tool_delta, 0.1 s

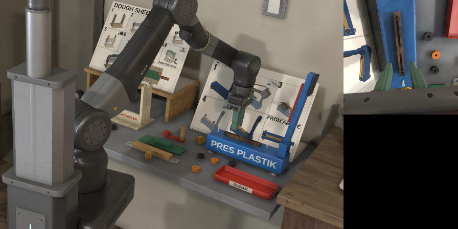R 303 749 1655, 0 100 0, -52 0 -86, 31. Base. Camera 866, 4 40 91, 100 -10 0

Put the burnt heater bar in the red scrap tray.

R500500509 B500500500
